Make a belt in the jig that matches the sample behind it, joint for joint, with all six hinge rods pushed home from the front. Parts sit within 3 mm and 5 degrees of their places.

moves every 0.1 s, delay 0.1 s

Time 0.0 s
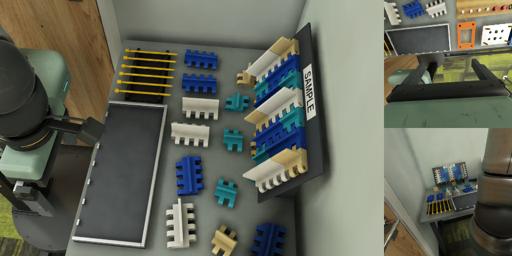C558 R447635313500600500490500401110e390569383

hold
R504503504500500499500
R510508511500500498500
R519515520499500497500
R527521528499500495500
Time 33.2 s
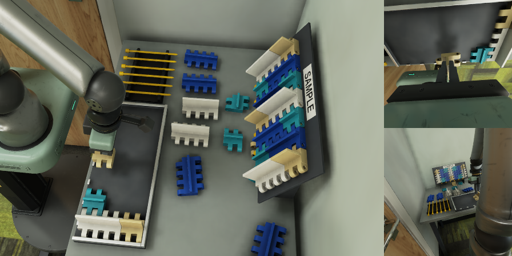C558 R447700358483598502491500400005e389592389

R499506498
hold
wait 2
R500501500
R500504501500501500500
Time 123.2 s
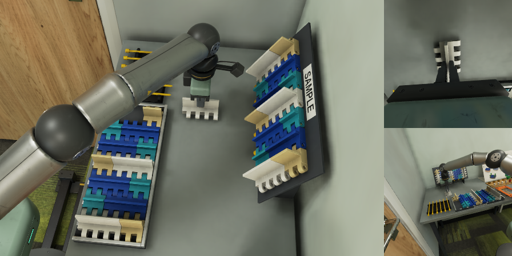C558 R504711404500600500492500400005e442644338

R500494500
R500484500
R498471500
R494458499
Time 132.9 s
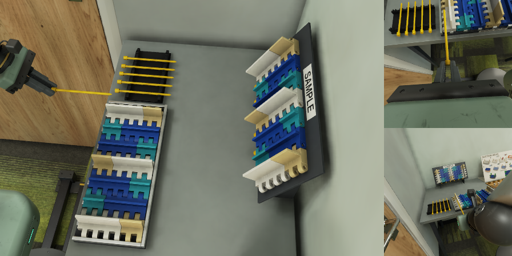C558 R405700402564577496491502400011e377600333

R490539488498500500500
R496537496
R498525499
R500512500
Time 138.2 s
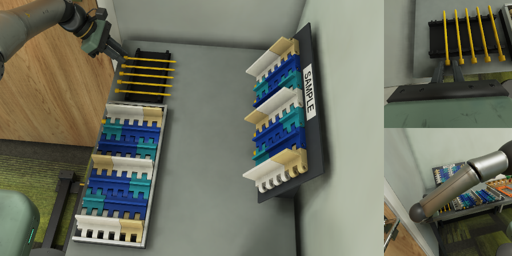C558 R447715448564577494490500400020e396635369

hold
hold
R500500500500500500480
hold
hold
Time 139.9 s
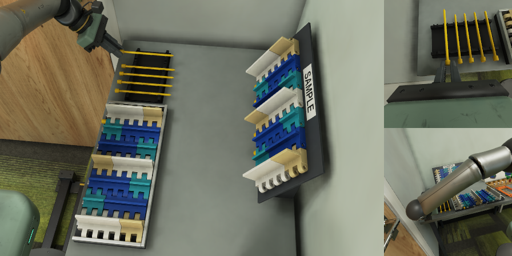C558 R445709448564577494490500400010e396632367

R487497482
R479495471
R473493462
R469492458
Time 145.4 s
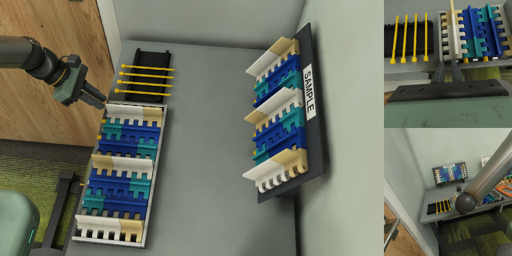C558 R439710409564577494490500400015e391609345

R510499553
R510498552
R509498546
R507499534
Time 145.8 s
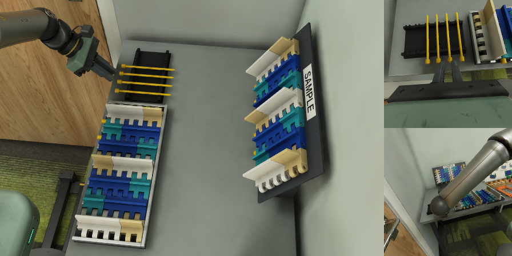C558 R443709429564577493490500400015e394619356

R504500521
R502500510
hold
R500499501500500500500
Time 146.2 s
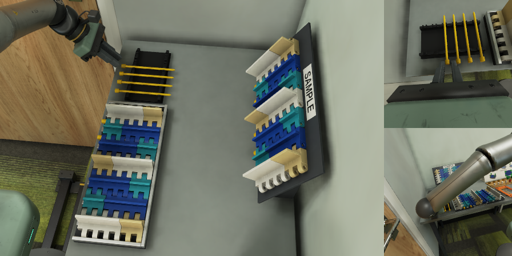C558 R445709440564577494490500400015e395626362

hold
hold
hold
R503509499500500500505
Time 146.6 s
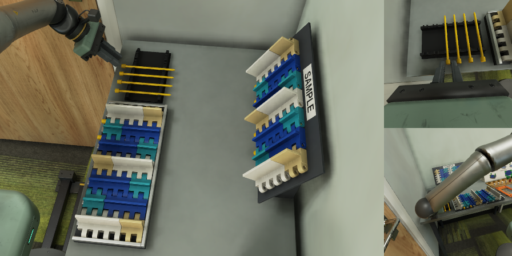C558 R445709440564577494490500400015e395626362

R505518499
R505517500
R503510500
R502504500
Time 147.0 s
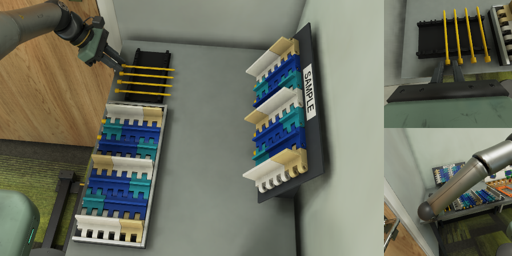C558 R446715440564577494490500400020e396628364

hold
hold
R500500500500500500480
hold
hold
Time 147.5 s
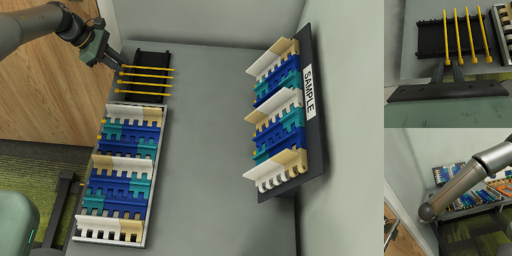C558 R447716440564577494490500400015e396629364

hold
R499498500
R498491500
R496483500
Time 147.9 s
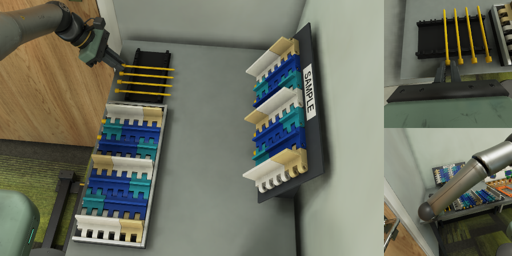C558 R446714440564577494490500400010e396628364

R495484500
R496491500
R498496501
hold
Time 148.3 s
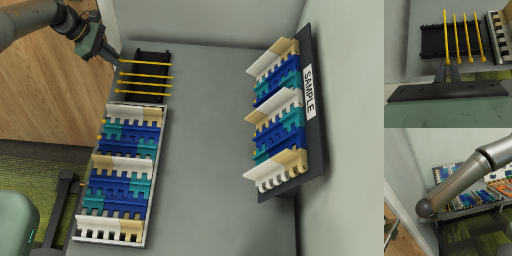C558 R445709440564577494490500400010e395626363

hold
hold
R494492497
R486485493e496487490
R478485479e493478481
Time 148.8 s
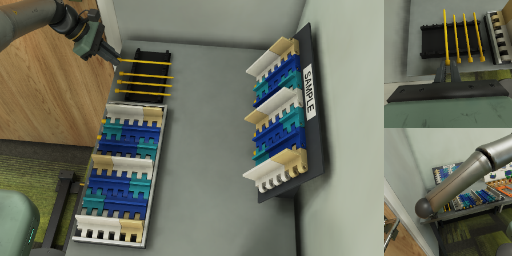C558 R444708439564577494490500400010e394625362

R474490465
R471493457
R470495455
R470496453
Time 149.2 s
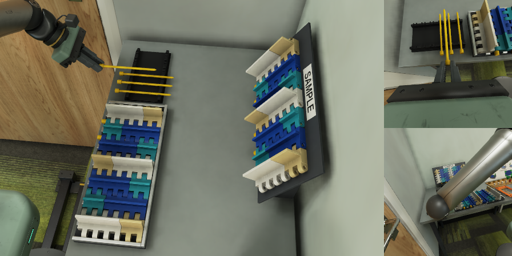C558 R433703426564576494491500400010e389613351

R470496453
R470496453
R470496453
R470496453
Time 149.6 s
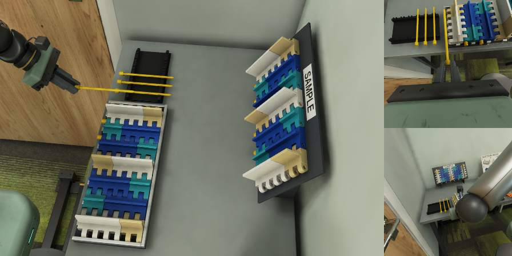C558 R418701403564576494491500400010e380600332

R470497453
R470499454
R471503455
R474516459
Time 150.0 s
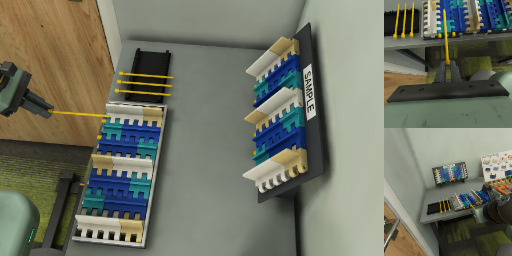C558 R405700382564576494491500400010e373594317

R478528466
R486532480
R494529491
R498521497
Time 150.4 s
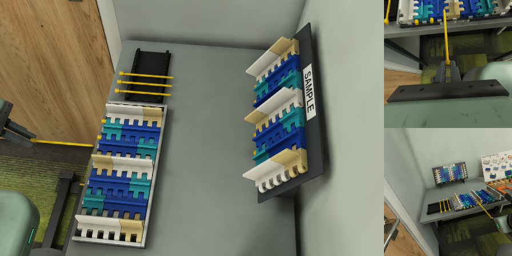C558 R397710370564576494490500400010e372595318

R499511499
R499504500
hold
hold
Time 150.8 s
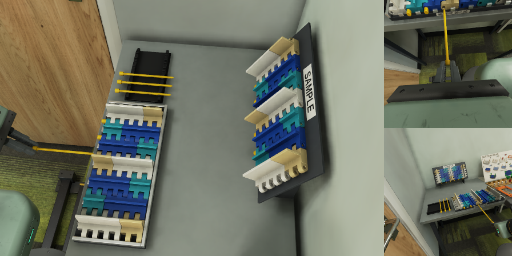C558 R397716369564577494490500400010e373596324

R500500500
R501500500
R506500499
R512500499
R516500498
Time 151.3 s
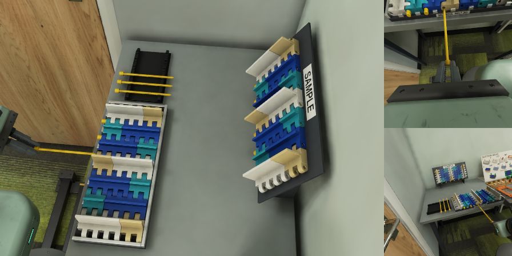C558 R399716369564577494490500400010e373596323

R520500498
R527500498
R534500497
R537500496
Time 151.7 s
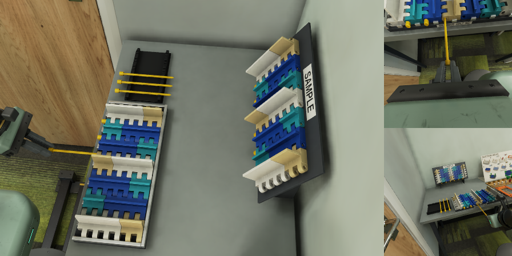C558 R409716368564577493490500400010e375596322

R537500495
R537500496
R536500496
R531500497
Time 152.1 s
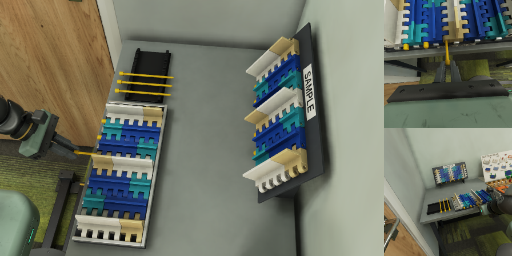C558 R428716366564577493490500400010e381596321

R523499498
R516499499
R510500499
R505500499
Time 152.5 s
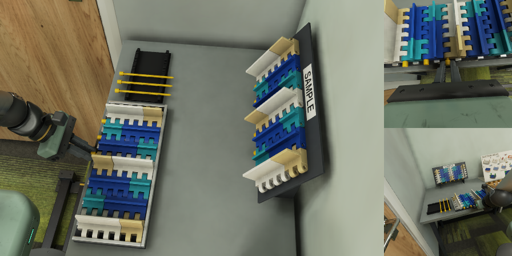C558 R435716365564577494490500400010e383596320

hold
hold
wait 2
R500500500500500500510
R500500500500500500505
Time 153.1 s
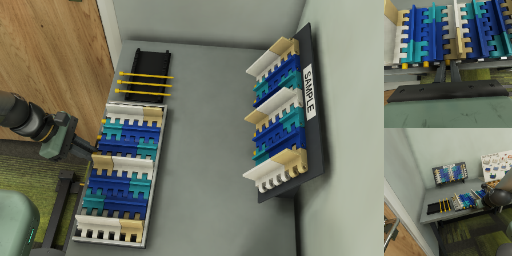C558 R436716365564577494490500400010e383596321

hold
hold
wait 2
R497496500
R492489501
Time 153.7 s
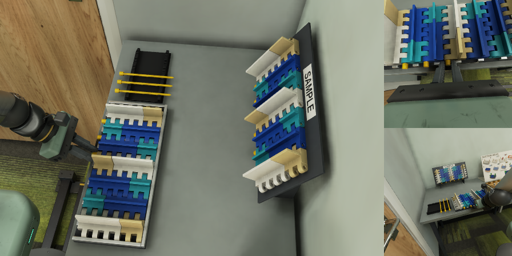C558 R436716365564577494490500400015e383596320

R490486509
R495489523
R502492537
R505494548
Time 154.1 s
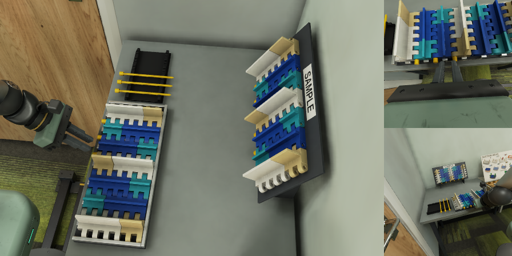C558 R433711372564577494490500400015e381595319

R507494553
R508494555
R507494555
R507495554
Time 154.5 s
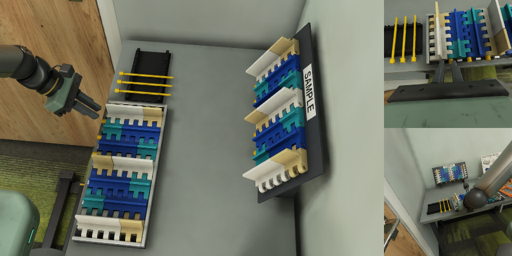C558 R436708399564577493490499401015e388603336

R508495554
R508495554
R508496552
R510500548
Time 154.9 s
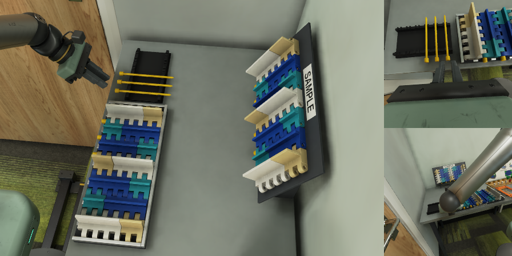C558 R439706420563577493490499401015e391610347

R511506535
R509511517
R507509505
hold
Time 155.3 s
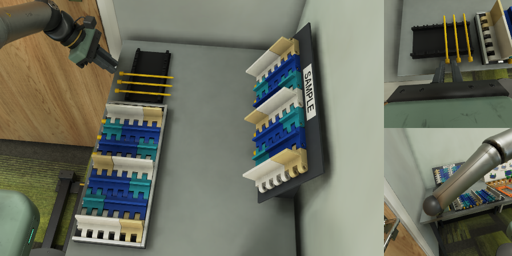C558 R443709432564577493490499400015e395620357

R501501499
hold
hold
R503509500500500500505
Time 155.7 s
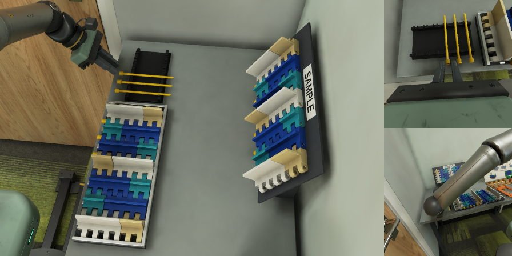C558 R444709432564577494490500400015e395621357

R505517500
R505517500
R503510500
hold
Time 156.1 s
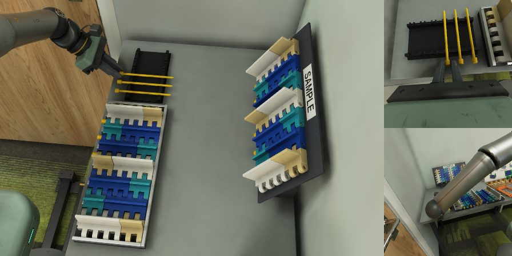C558 R446715432564577493490500400015e396623360

hold
R500500500
hold
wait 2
R500500500500500500480
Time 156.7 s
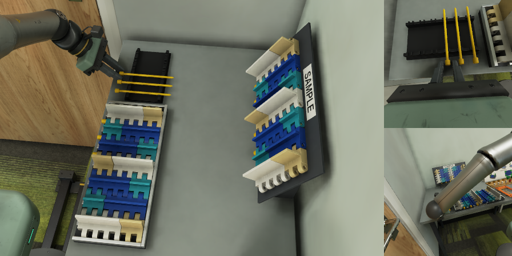C558 R446716432564577494490500400020e396624360

hold
hold
hold
R499494500
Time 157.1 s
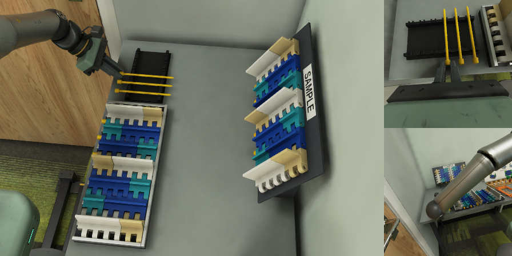C558 R446716432564577494490500400010e396624360

R496484501
R491475501
R486469501
R486471501
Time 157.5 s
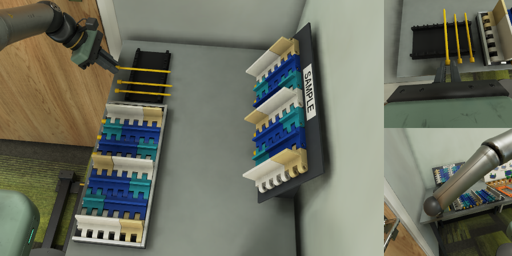C558 R442706433564577494491500400010e394619357

R490481501
R496491501
hold
R500499500
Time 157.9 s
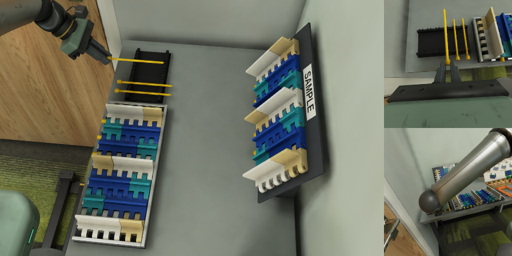C558 R439700433564577494490500400010e392617355

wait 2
B501497500
B501485500
B500469500
R499498499501500499500 B500456500
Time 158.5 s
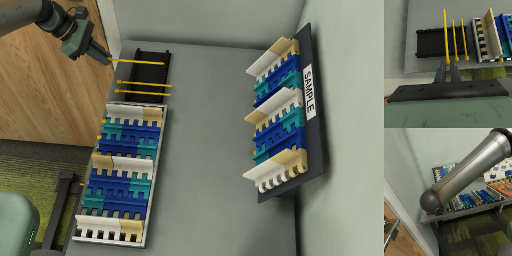C558 R439700429564577493490499400010e392617349

B500449500
B500447500
B500452500
B500462500
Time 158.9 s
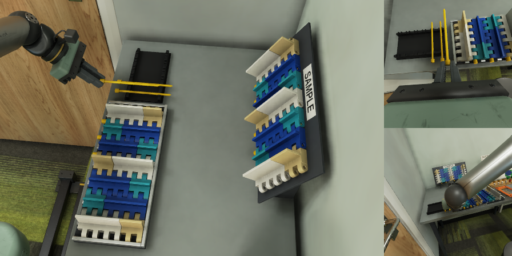C558 R437700409564576494490500400010e390617331

B501477500
hold
hold
hold
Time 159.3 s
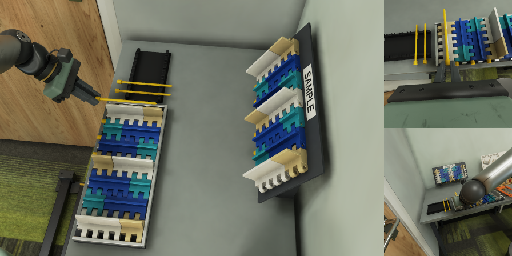C558 R437700397564576494490501400010e389617320

hold
hold
R493500492
R484499483
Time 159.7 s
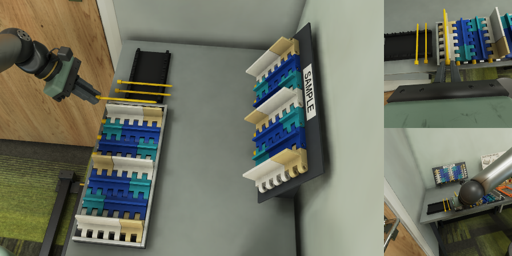C558 R436700398564576494490500400010e388616320

R473498474
R467498467
R463498462
R461498461499500501500
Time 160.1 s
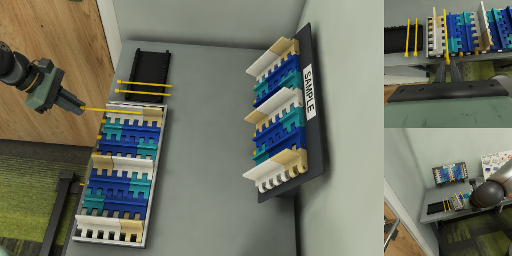C558 R424699385565576495491501400010e381607309

R461498460
R461498460
R461499460
R462503462
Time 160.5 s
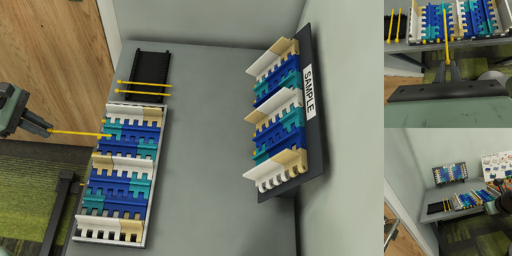C558 R407699368564576495491500400010e374599297

R471520471
R482536482
R491538492
R497531497
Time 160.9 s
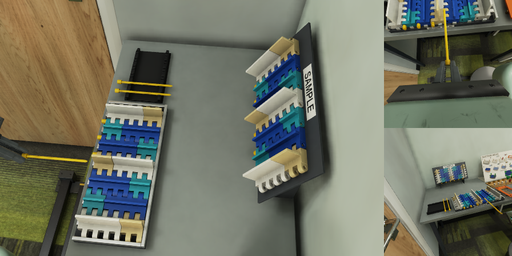C558 R396707357564576494491500400010e371599297

R500519500
R500508500
hold
R500501500
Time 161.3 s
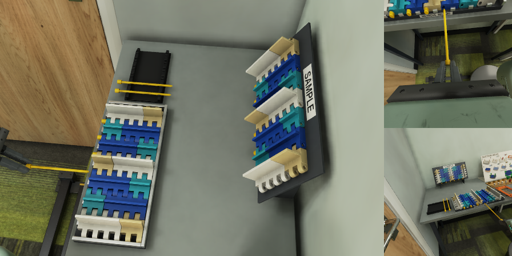C558 R396716356564577494490500400010e372602303

hold
hold
R506500499
R512500499
R516500499
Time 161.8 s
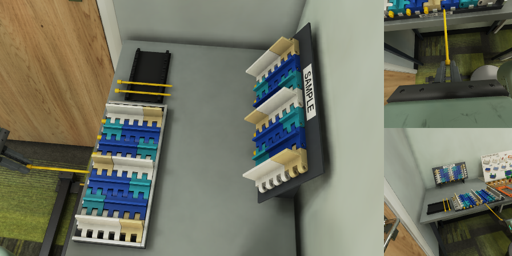C558 R397716356564577494491500400010e373602303

R520500498
R528500497
R534499497
R537499496
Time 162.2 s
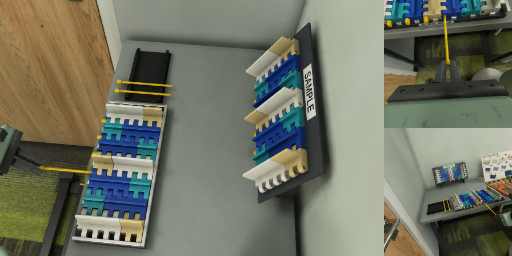C558 R406716355564577494490500400010e375602302

R538500496
R538500496
R536500497
R530499497
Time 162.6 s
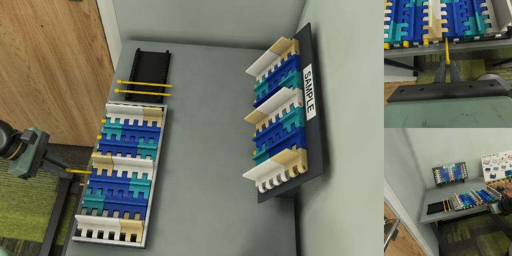C558 R423716354564577494491500400010e380602300

R522500498
R515500498
R510500499
R505500499
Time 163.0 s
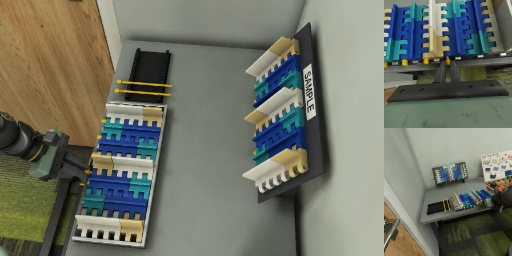C558 R433716353564577494490500400010e384602299

hold
hold
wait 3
R499500501
hold
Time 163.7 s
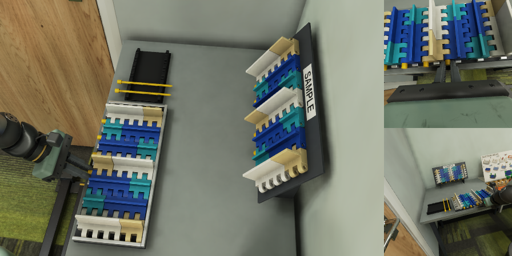C558 R435716353564577494490500400010e384602299

hold
hold
R500500500500500500510
R500500500500500500505
hold
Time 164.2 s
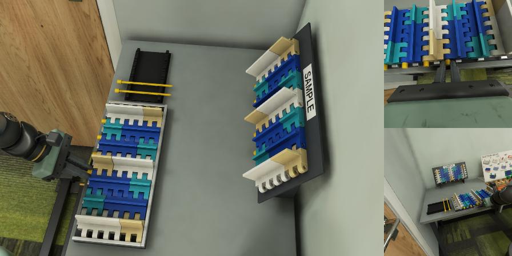C558 R434716353564577494491500400017e384602299

hold
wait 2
R497496500
R492489500
R491486509
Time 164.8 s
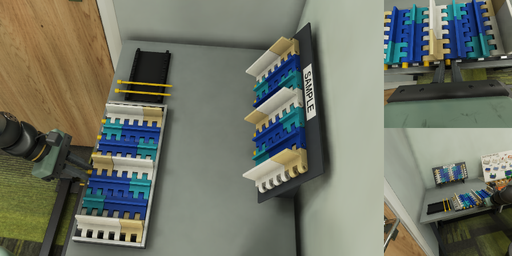C558 R434716353564577494490500400015e384602299

R496489523
R502493537
R505494547
R506494553
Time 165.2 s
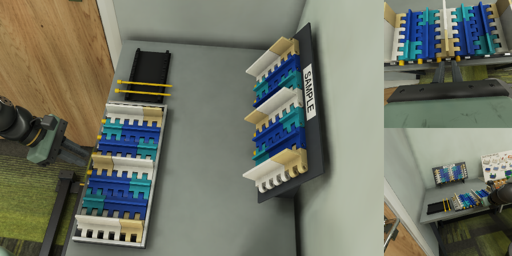C558 R432711362564577494490500400015e384603301

R507495555
R508495555
R508495555
R507494554
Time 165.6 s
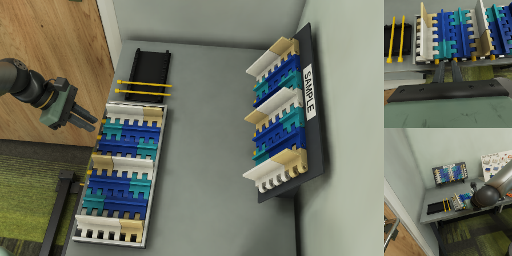C558 R435708386564577493490499400015e388613315

R507494555
R507495554
R508496554
R509501545
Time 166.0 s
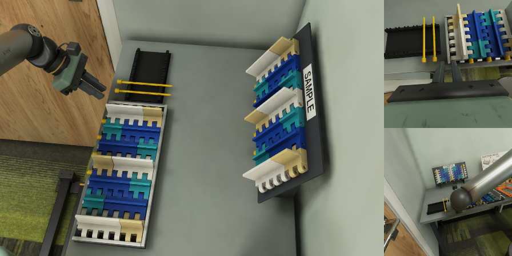C558 R438706410564577493490499401015e390628330

R512510528
R511511514
R506507506
R502503502
